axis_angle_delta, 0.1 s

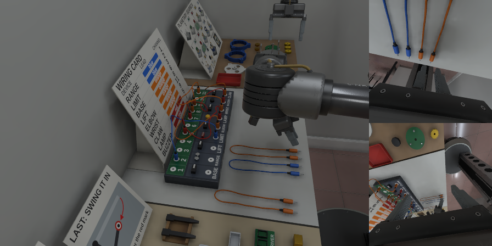R 380 -392 244, 0 42 -91, -100 0 0, 100. L 338 -16 61, -48 -1 -88, 2 -100 0, 22. Base. Camera 469 762 739, 23 -75 -63, -97 -23 -8

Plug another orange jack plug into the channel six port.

right position: 0.0 0.0 0.0
left position: 0.2 -0.1 -1.5; rotation: -0.01 1.00 -0.07 7.5
base: 0.0 0.0 0.0
